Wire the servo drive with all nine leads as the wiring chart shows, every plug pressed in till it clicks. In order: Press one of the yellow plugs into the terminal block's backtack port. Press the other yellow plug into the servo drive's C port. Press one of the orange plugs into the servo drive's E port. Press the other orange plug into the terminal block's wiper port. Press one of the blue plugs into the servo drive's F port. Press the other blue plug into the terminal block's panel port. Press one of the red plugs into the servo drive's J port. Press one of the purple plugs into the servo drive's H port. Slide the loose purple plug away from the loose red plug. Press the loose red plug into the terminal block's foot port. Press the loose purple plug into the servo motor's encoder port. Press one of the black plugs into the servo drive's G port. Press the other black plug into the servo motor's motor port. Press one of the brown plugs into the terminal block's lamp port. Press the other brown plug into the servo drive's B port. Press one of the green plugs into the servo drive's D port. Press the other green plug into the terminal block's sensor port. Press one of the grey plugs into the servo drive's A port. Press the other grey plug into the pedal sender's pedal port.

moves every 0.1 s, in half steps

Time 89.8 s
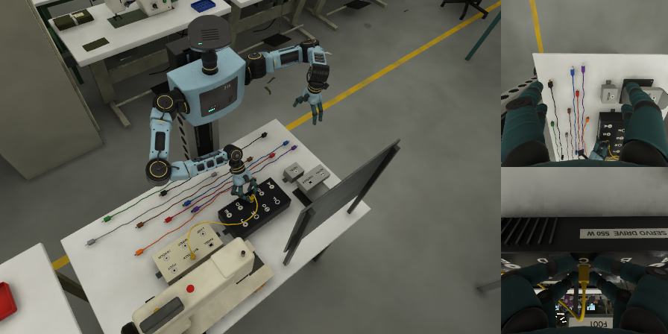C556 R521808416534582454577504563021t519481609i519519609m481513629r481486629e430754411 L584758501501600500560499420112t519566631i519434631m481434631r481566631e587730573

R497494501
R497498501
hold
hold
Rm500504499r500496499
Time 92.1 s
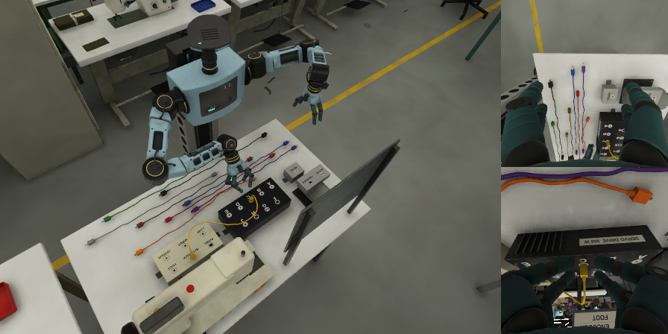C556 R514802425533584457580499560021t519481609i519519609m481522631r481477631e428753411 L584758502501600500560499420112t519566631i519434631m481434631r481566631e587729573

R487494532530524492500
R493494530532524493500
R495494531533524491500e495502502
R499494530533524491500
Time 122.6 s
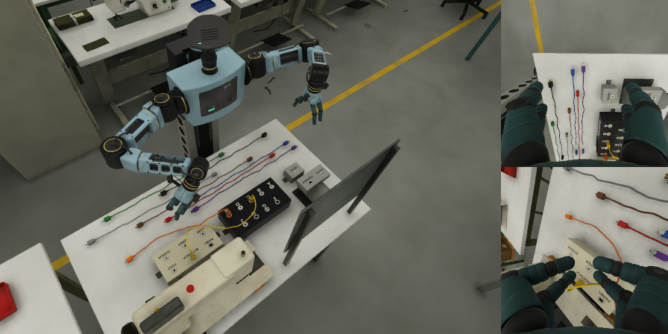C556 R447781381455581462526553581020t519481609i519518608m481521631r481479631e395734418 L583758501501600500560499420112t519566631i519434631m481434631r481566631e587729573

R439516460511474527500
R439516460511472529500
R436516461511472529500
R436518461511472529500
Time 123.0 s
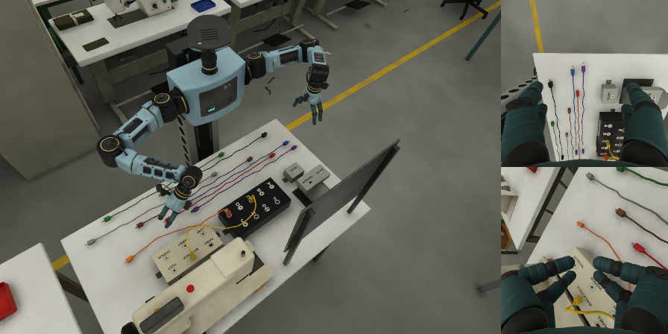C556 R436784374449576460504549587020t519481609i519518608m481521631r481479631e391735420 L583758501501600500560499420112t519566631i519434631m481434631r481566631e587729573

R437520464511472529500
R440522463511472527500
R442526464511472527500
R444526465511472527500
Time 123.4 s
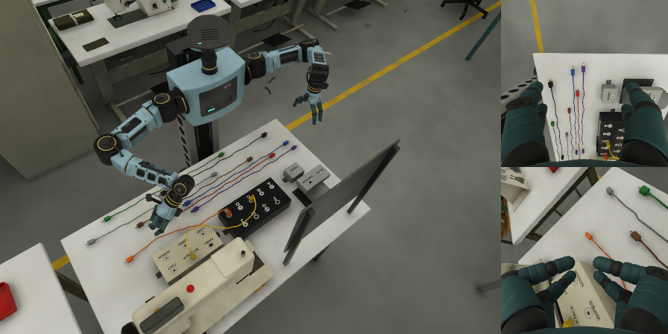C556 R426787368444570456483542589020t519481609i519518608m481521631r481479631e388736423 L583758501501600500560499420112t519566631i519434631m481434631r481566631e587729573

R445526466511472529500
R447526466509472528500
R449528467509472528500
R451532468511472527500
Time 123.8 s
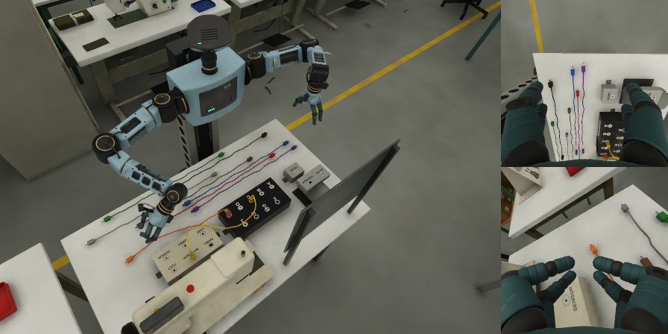C556 R417791362440564452465533588020t519481609i519518608m481521631r481479631e385738425 L583758501501600500560499420112t519566631i519434631m481434631r481566631e587729573

R450538470511472527500
R452548471511472527500
R454558472511472527500
R453564474511472527500
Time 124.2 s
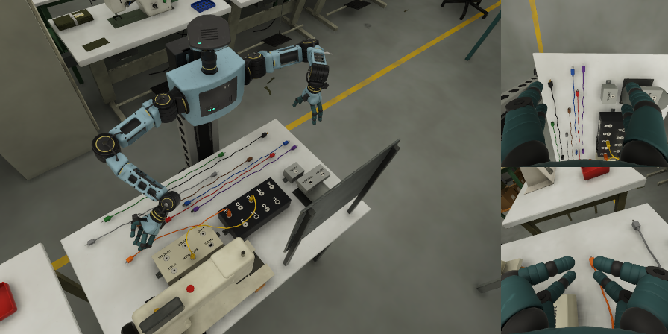C556 R409798357438558447448519583020t519481609i519518608m481521631r481479631e384739426 L583758501501600500560499420112t519566631i519434631m481434631r481566631e587729573

R454568476510472527500
R457568478510472525500
R463564480510474522500
R468552483507478519500
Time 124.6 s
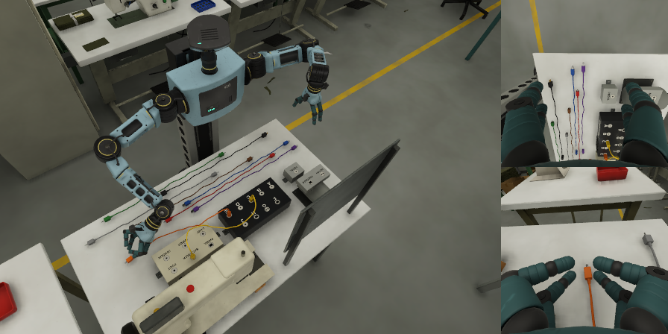C556 R400810352438551441432503573020t519481609i519518608m481521631r481479631e384741426 L583758501501600500560499420112t519566631i519434631m481434631r481566631e587729573

R475540488505484513500
R484524492503490508500
hold
hold
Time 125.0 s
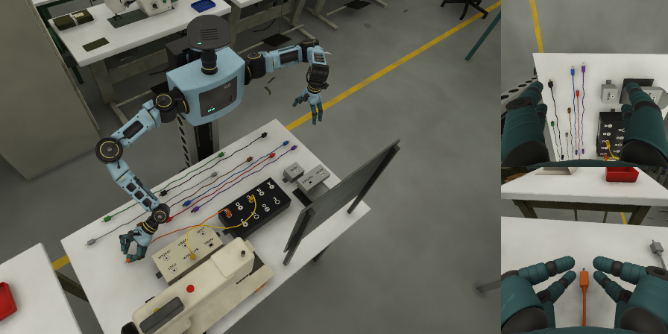C556 R397815349439549437427497568020t519481609i519518608m481521631r481479631e385742425 L583758501501600500560499420112t519566631i519434631m481434631r481566631e587729573

hold
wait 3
R503498504
hold
hold
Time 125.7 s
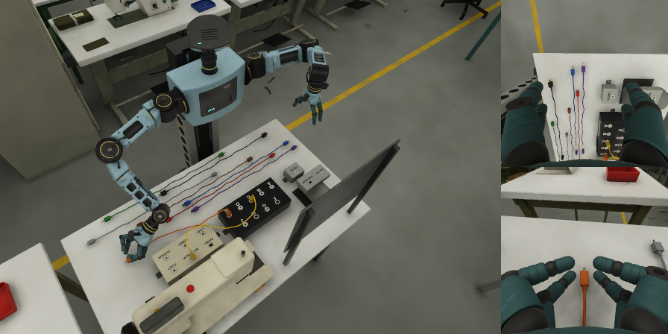C556 R397815350440549437427497568020t519481609i519518608m481521631r481479631e385742425 L583758501501600500560499420112t519566631i519434631m481434631r481566631e587729573

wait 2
R499502502
R500504500
R500508500
R502510501
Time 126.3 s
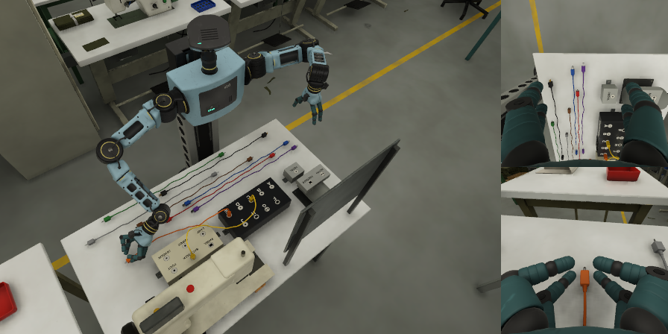C556 R397816349440549437427497568020t519481609i519518608m481521631r481479631e386742425 L583758501501600500560499420112t519566631i519434631m481434631r481566631e587729573

R501510503
R499510502
R499510502
R499510502
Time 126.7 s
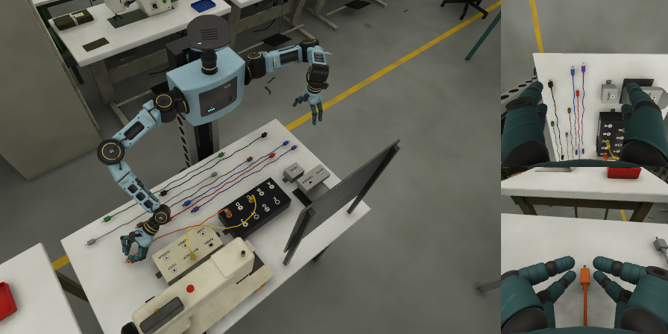C556 R397818349439549437427497568020t519481609i519518608m481521631r481479631e386743424 L583758501501600500560499420112t519566631i519434631m481434631r481566631e587729573

R501510503
R501510503
R501512503
R499512502
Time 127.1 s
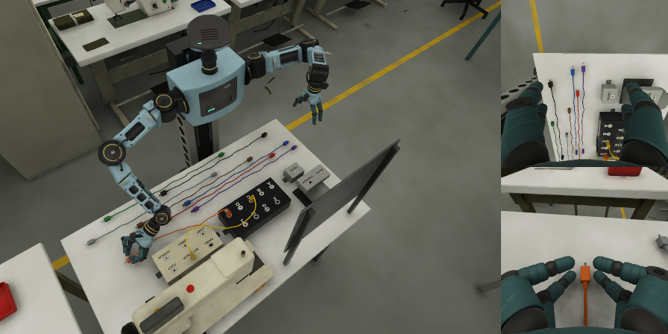C556 R398820349440549437427497568020t519481609i519518608m481521631r481479631e387744423 L583758501501600500560499420112t519566631i519434631m481434631r481566631e587729573

hold
R499504502
hold
hold
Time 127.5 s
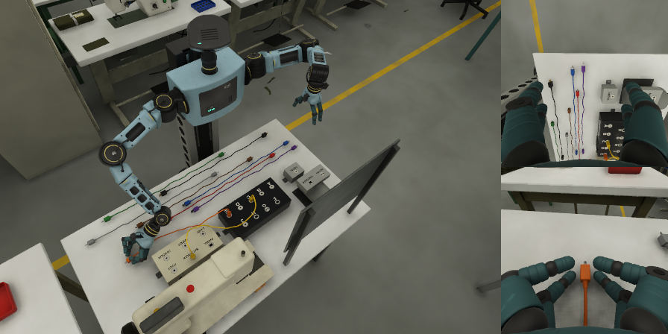C556 R397821349440549437427497568020t519481609i519518608m481521631r481479631e388744423 L583758501501600500560499420112t519566631i519434631m481434631r481566631e587729573

hold
hold
R499500502
R499502502
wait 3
Rm500493500r500507500
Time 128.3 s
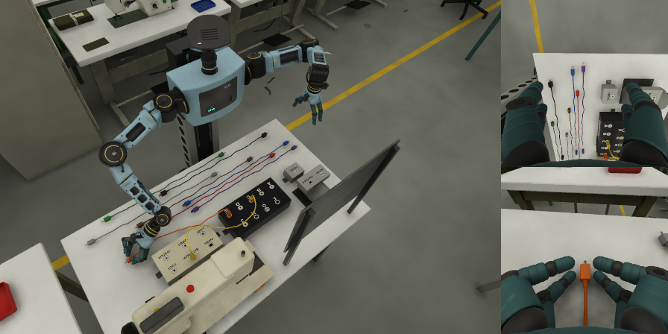C556 R397822349440549437427497568020t519481609i519518608m481521631r481479631e388744423 L583758501501600500560499420112t519566631i519434631m481434631r481566631e587729573

Rm500484494r500516494
Rm500484494r500516494
Rm500484493r500516493
Rm500484493r500516493
hold
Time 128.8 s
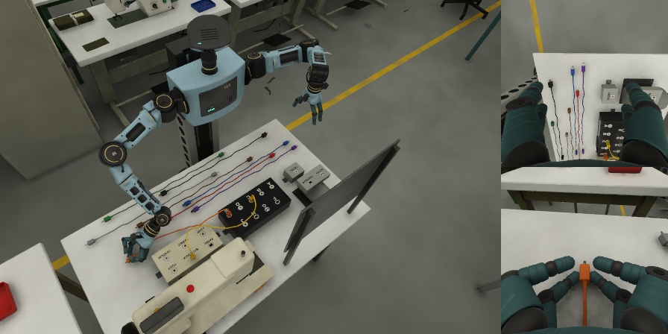C556 R397822349440549437427497568020t519481609i519518608m481514629r481487630e388744423 L583758501501600500560499420112t519566631i519434631m481434631r481566631e587729573

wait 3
R501482503
R501464503
R501440503
R499426502501502498500
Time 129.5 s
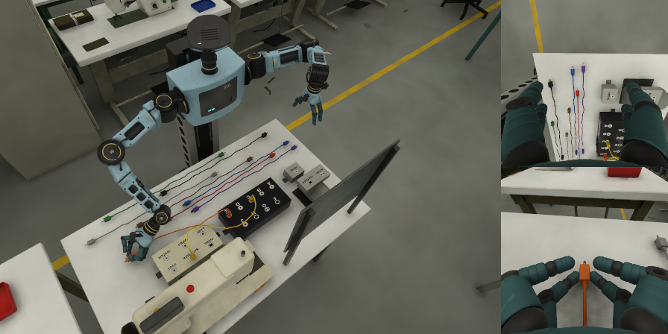C556 R398817350440549437427497568020t519481609i519518608m481514629r481487630e386743424 L583758501501600500560499420112t519566631i519434631m481434631r481566631e587729573

R500428500504504491500
R501440498508506484500
R503450499513508477500
R504458500516510470500
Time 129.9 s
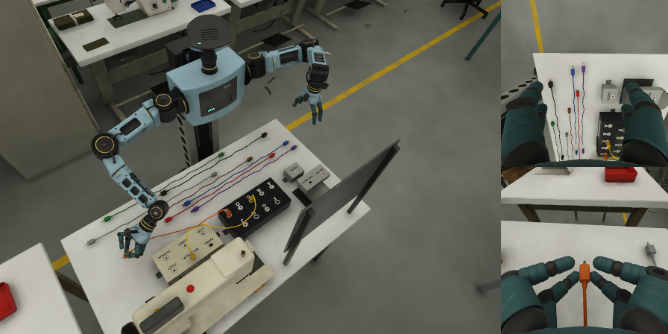C556 R398807349442556441428499570020t519481609i519518608m481513629r481487630e381740428 L583758501501600500560499420112t519566631i519434631m481434631r481566631e587729573

R508462502518510466500
R510464502518510466500
R514468504518510466500
R517470506521510465500
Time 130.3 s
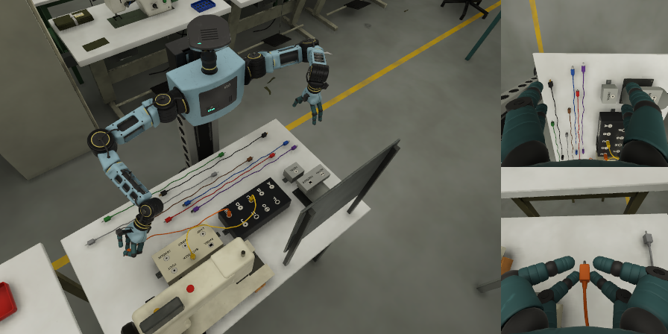C556 R400802350451572451433505574020t519481609i519518608m481514629r481487630e379738431 L583758501501600500560499420112t519566631i519434631m481434631r481566631e587729573

R521474508521512465500
R525474507519512465500
R529478509519512465500
R530478512519510465500
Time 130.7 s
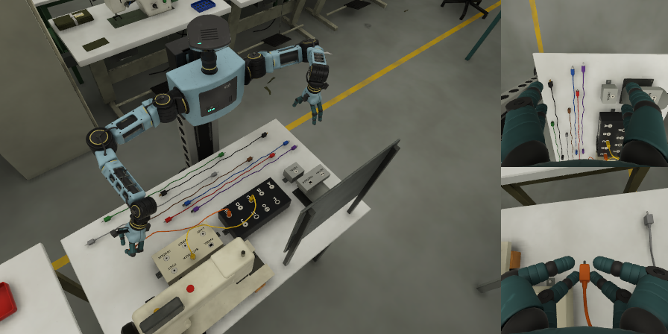C556 R405798351464585463440509579020t519481609i519518608m481513629r481487630e379737431 L583758501501600500560499420112t519566631i519434631m481434631r481566631e587729573

R532482513519510465500
R532486513519510465500
R534488512519510465500
R534492512520512467500
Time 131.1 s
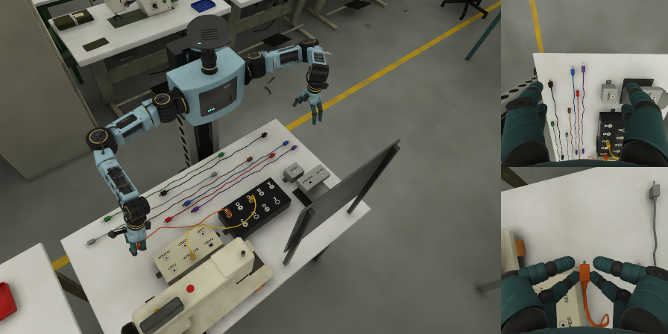C556 R411796354480595474447512584020t519481609i519518608m481513629r481487630e379737430 L583758501501600500560499420112t519566631i519434631m481434631r481566631e587729573

R537494511520512467500
R537494511521512465500
R541496511519510465500
R546498510519510465500
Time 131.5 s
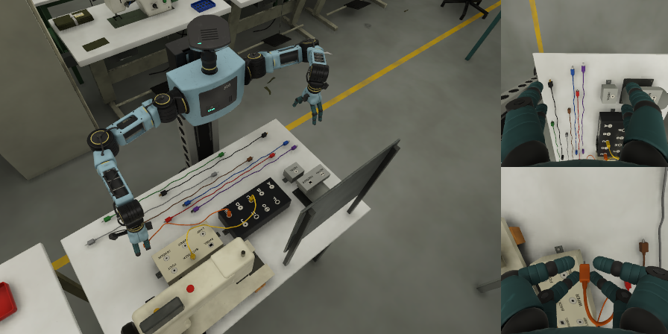C556 R418795356498599486455512589020t519481609i519518608m481513629r481487630e381737428 L583758501501600500560499420112t519566631i519434631m481434631r481566631e587729573

R555500510519510465500
R564502510519512465500
R568504510519512465500e522496482
R573506510519512465500
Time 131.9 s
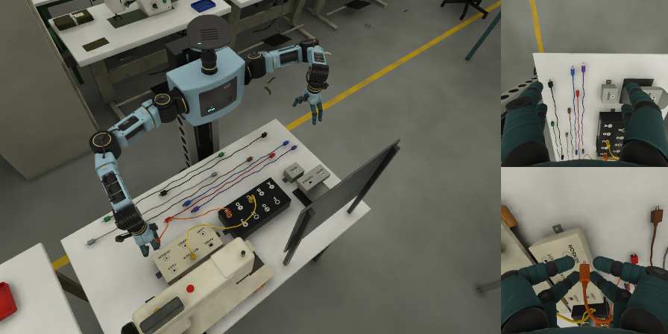C556 R429796357517598496463510592020t519481609i519518608m481513629r481487630e384737426 L583758501501600500560499420112t519566631i519434631m481434631r481566631e587729573

R572510512519510465500
R572512512519510465500
R566514511518512466500
R562514509518512466500
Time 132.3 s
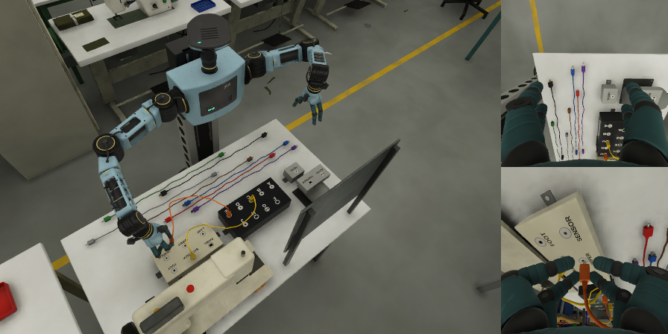C556 R442797359536593505470506595020t519481609i519518608m481513629r481487630e387737423 L583758501501600500560499420112t519566631i519434631m481434631r481566631e587729574

R553524509515508474500e519504487 Le499500497
R544532510509506480500
R533538509
R523540508
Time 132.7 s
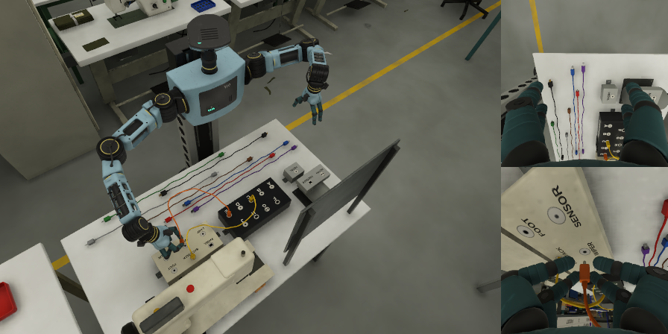C556 R450802360548587510475503597020t519481609i519518608m481513629r481487630e390738421 L583758501501600500560499420112t519566631i519434631m481434631r481566631e587729574

R513528506
hold
R501504503
hold
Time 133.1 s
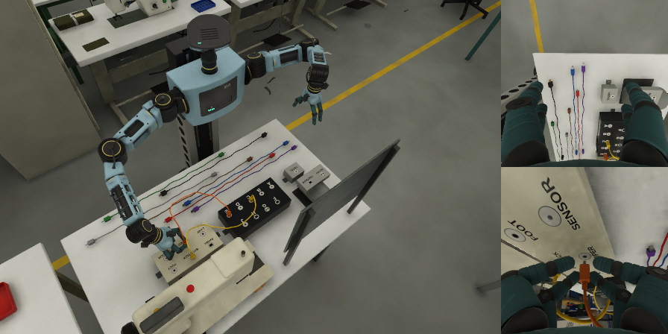C556 R452806360549587509475503597020t519481609i519518608m481513629r481487630e391739420 L583758501501600500560499420112t519566631i519434631m481434631r481566631e587729574

hold
hold
hold
hold
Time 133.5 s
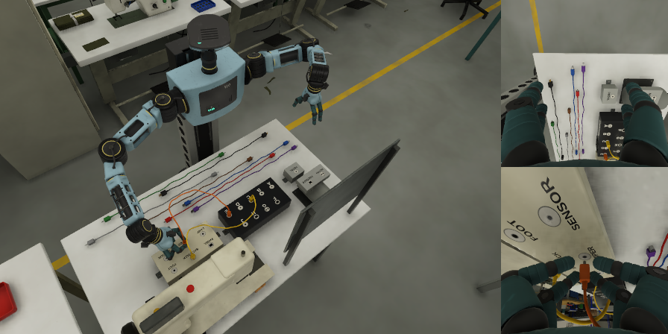C556 R452806361549587509475503597020t519481609i519518608m481513629r481487630e391739420 L583758501501600500560499420112t519566631i519434631m481434631r481566631e587729574

hold
hold
hold
hold
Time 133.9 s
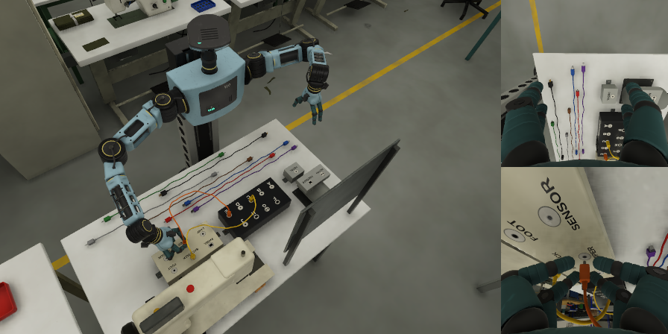C556 R452806361549587509475503597020t519481609i519518608m481513629r481487630e391739420 L583758501501600500560499420112t519566631i519434631m481434631r481566631e587729574

hold
hold
hold
hold
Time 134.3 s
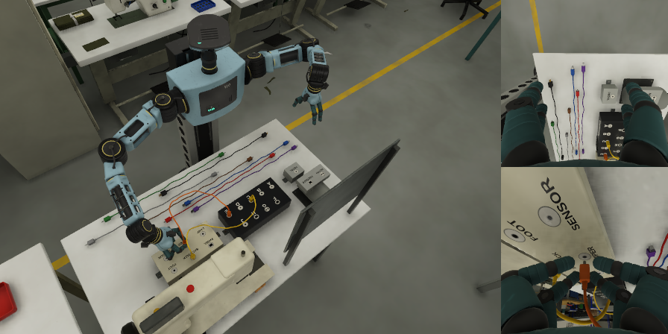C556 R452806361549587509475503597020t519481609i519518608m481513629r481487630e391739420 L583758501501600500560499420112t519566631i519434631m481434631r481566631e587729574

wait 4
R498502504501506498500
R497504505501514498500
R495504506502520496500
R495504506500522496500
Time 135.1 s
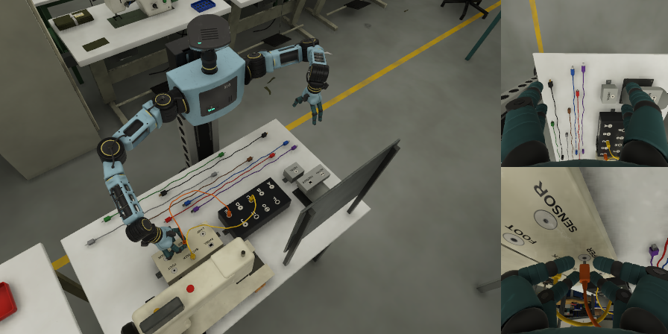C556 R452807361550586507481503598020t519481609i519518608m481513629r481487630e389739422 L583758501501600500560499420112t519566631i519434631m481434631r481566631e587729574

R495504506500522496500
R497504507500522496500
hold
R498500504501508498500
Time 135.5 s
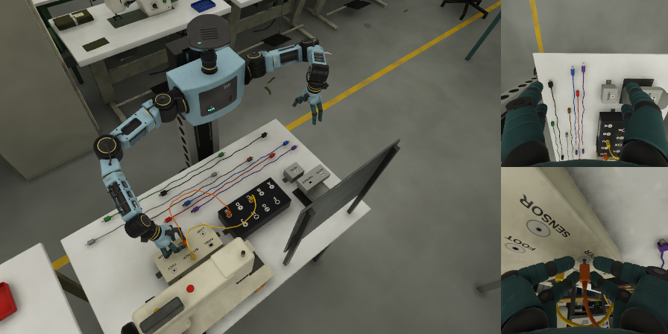C556 R451807361552585501493503600020t519481609i519518608m481513629r481487630e386739424 L583758501501600500560499420112t519566631i519434631m481434631r481566631e587729574

hold
hold
hold
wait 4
R501502503
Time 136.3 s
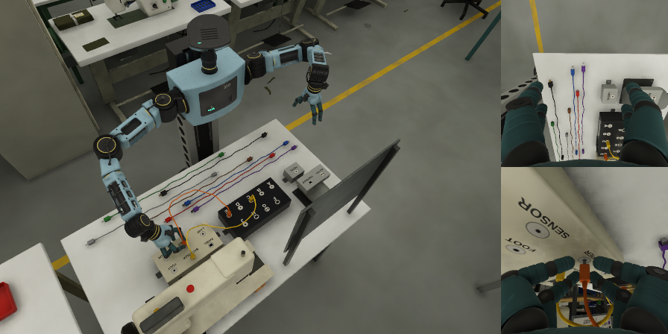C556 R451807361553585500494503600020t519481609i519518608m481513629r481487630e386739424 L583758501501600500560499420112t519566631i519434631m481434631r481566631e587729574

R501508503
R501512503
R501514503
R501516503
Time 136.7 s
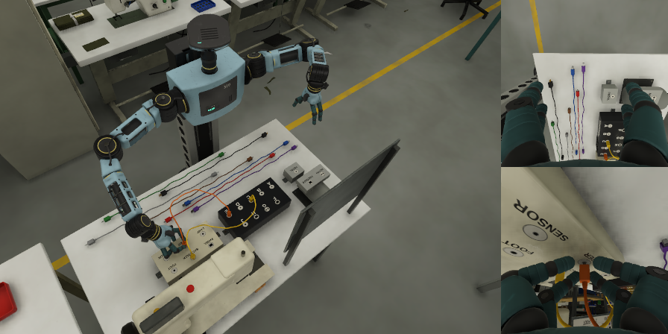C556 R452809361553585500494503600020t519481609i519518608m481513629r481487630e386739424 L583758501501600500560499420112t519566631i519434631m481434631r481566631e587729574

R499512502499500502500
hold
R499510502
hold
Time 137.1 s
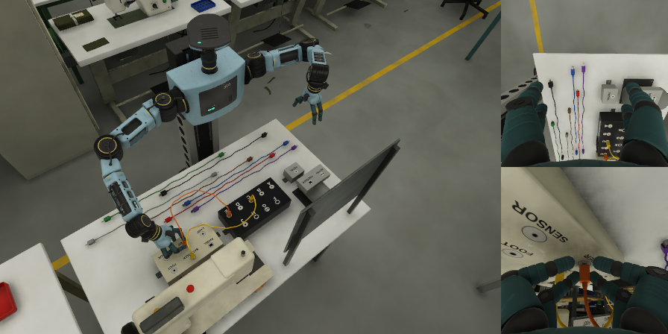C556 R452809361553585500494504600020t519481609i519518608m481513629r481487629e386739424 L583758502501600500560499420112t519566631i519434631m481434631r481566631e587729573

hold
R499512502
hold
hold
hold
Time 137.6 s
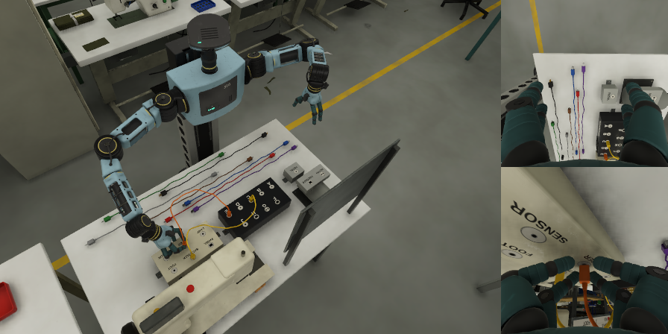C556 R452810361553585500494504600020t519481609i519518608m481513629r481487629e386739424 L583758502501600500560499420112t519566631i519434631m481434631r481566631e587729573

hold
R499512502
hold
hold
R499510502
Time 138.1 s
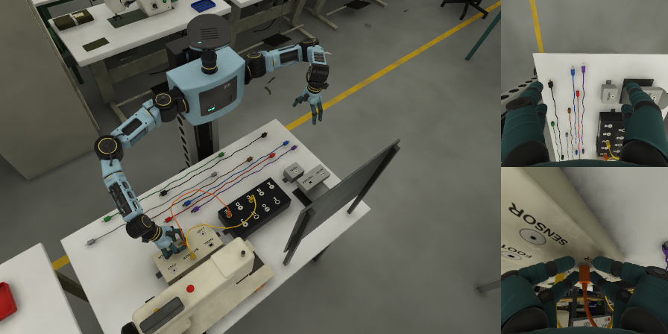C556 R452810361553585500494504600020t519481609i519518608m481513629r481487629e386739424 L583758501501600500560499420112t519566631i519434631m481434631r481566631e587729573

R499510502
hold
R499510502
R499510502
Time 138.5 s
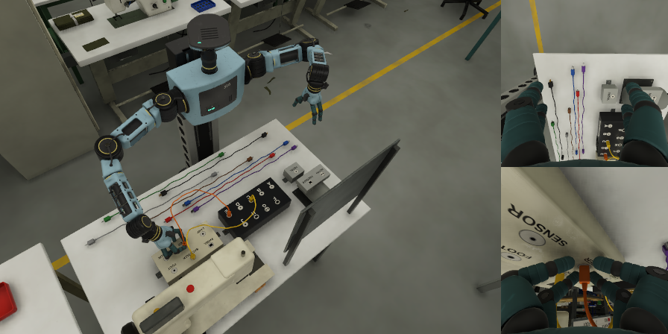C556 R452811361553585500494504600020t519481609i519518608m481513629r481487629e387740424 L583758502501600500560499420112t519566631i519434631m481434631r481566631e587729573

hold
R499510502
hold
R499510502
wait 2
R499506502
R499502502
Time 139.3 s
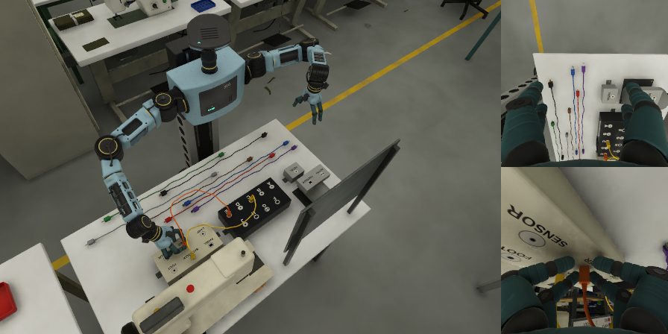C556 R452811361553585500494504600020t519481609i519518608m481513629r481487629e387740424 L583758502501600500560499420112t519566631i519434631m481434631r481566631e587729573

R499498502
R499494502
R499490502
R499488502
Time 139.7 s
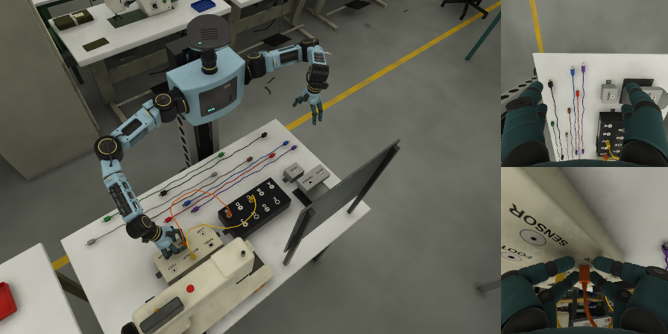C556 R452811361552585500494503600020t519481609i519518608m481513629r481487630e386739424 L583758501501600500560499420112t519566631i519434631m481434631r481566631e587729573

R499486502
R499490502
hold
hold
Rm500503499r500496499
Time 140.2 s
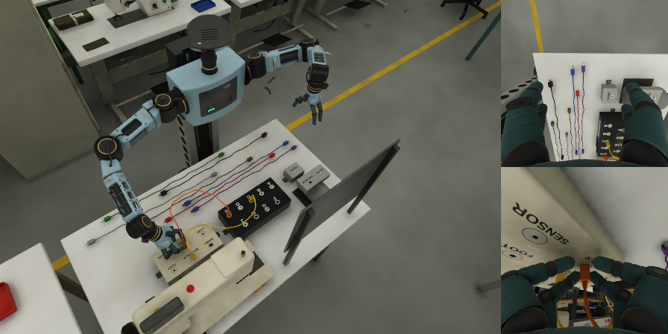C556 R451810361552586500494503600020t519481609i519518608m481514630r481487630e386739424 L583758501501600500560499420112t519566631i519434631m481434631r481566631e587729574

Rm500508499r500492499
Rm500507498r500493498
R500500504m500509499r500491500
Rm500503501r500496501
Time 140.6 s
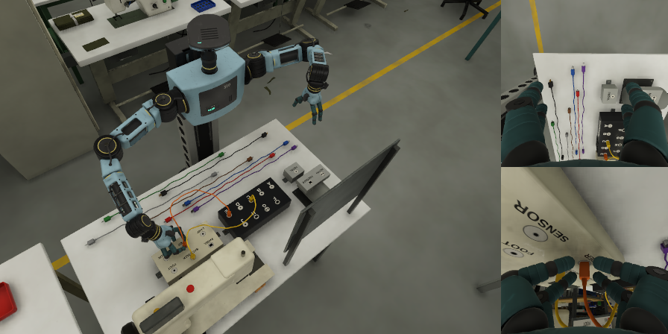C556 R451809361552585500494503600020t519481609i519518608m481520628r481480628e386739424 L583758501501600500560499420112t519566631i519434631m481434631r481566631e587729574

Rm500500502r500499502
Rm500498502r500501502
Rm500498502
R499498502r500501501
hold
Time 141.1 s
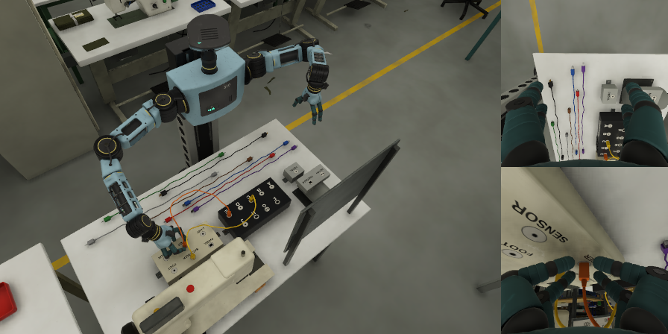C556 R452809361552585500494503600020t519481609i519518608m481521631r481478631e386739424 L583758501501600500560499420112t519566631i519434631m481434631r481566631e587729574

hold
R489488499
R477474498
R459458498
R447444500500502500500
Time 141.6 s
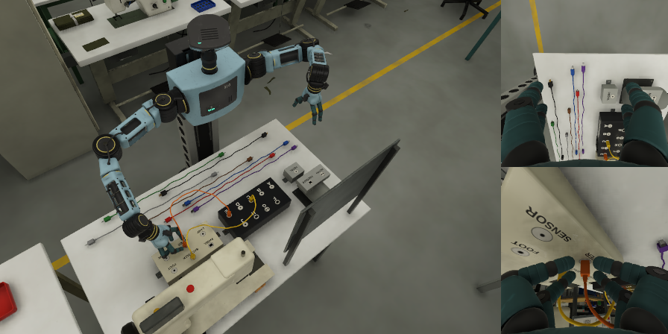C556 R448806361552585500494503600020t519481609i519518608m481521631r481479631e385739425 L583758501501600500560499420112t519566631i519434631m481434631r481566631e587729574

R440432505501506507500
R439426511503514512500
R441424519502520519500
R442424524502524523500
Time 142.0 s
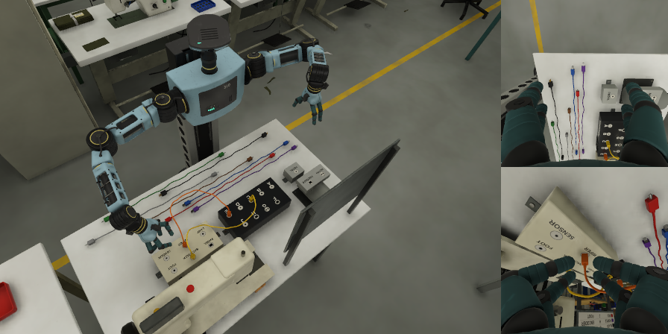C556 R438795362547588498501502600020t519481609i519518608m481521631r481479631e379737431 L583758501501600500560499420112t519566631i519434631m481434631r481566631e587729574

R442424530503526526500
R442424535505528527500
R445428536506528525500
R454434538505524522500
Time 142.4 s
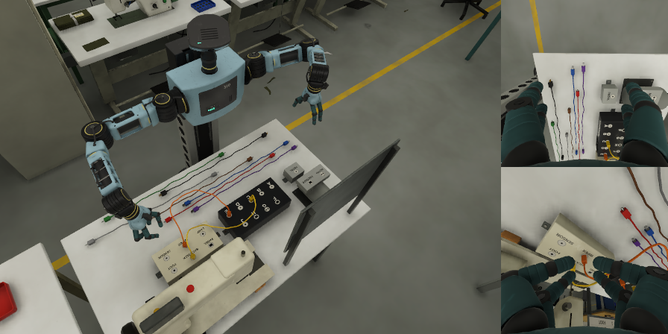C556 R429783367534594493516502599020t519481609i519518608m481521631r481479631e373736437 L583758501501600500560499420112t519566631i519434631m481434631r481566631e587729573

R464446534504520520500
R476460528504514515500
R487476518502510510500
hold
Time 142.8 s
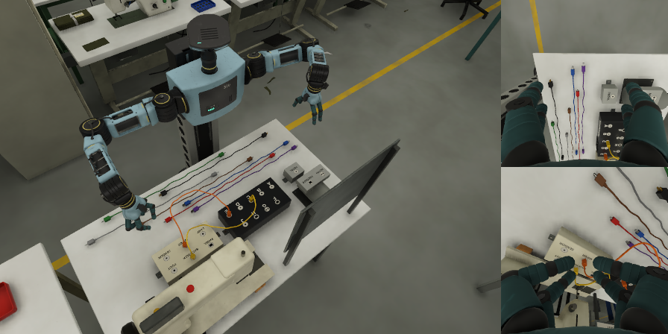C556 R424776371524597492525502597020t519481609i519518608m481521631r481479631e371735440 L583758501501600500560499420112t519566631i519434631m481434631r481566631e587729573

R497496505
hold
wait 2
R499494502 L499496502
R499482502e502492496 L499484502e502490496
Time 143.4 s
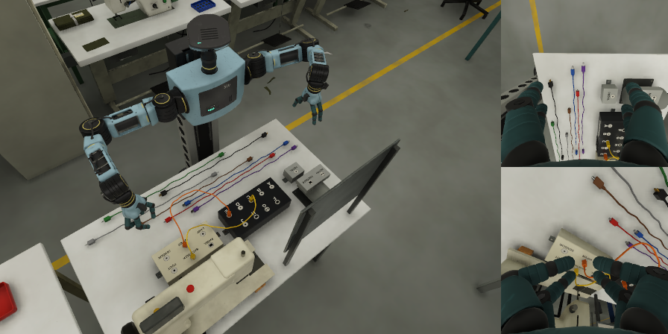C556 R423775371523597492526502597020t519481609i519518608m481521631r481479631e371735441 L583758501501600500560499420112t519566631i519434631m481434631r481566631e587729573

R499464502e502476496 L499466502e502474496
R501448503e502460496 L501448503e502458496
R501440503e502450496 L500440504e502448496
R501436503e502444496 L500438504e502444496
